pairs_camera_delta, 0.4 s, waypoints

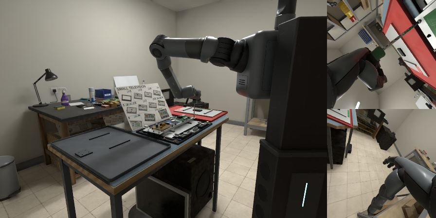R 985 -79 1149, 1 98 22, -20 -21 96, 96, tips 17 -26 116, 31 121 114, 6 122 115, -20 122 111. L 202 -95 1299, -27 -8 96, -96 -8 -27, 0, tips 23 -35 94, 25 -44 67, 6 -39 66, -13 -39 61. Base. Camera 370, -1 -98 -22

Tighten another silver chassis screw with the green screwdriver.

R: position x=+0 y=+0 z=+1 rotation rx=-0.1 ry=+0.0 rz=+0.0 thumb thumb_x=+0 thumb_y=-3 thumb_z=-2 index index_x=+0 index_y=+0 index_z=+1 middle middle_x=+0 middle_y=+0 middle_z=+0 ring ring_x=+0 ring_y=+0 ring_z=+0 | L: position x=+31 y=+2 z=-1 rotation rx=+0.4 ry=+25.3 rz=+6.1 thumb thumb_x=+0 thumb_y=-1 thumb_z=+0 index index_x=+0 index_y=-1 index_z=-3 middle middle_x=+0 middle_y=+1 middle_z=-7 ring ring_x=+0 ring_y=-3 ring_z=-1 | base forward=+0 left=+0 turn_left=+0.0
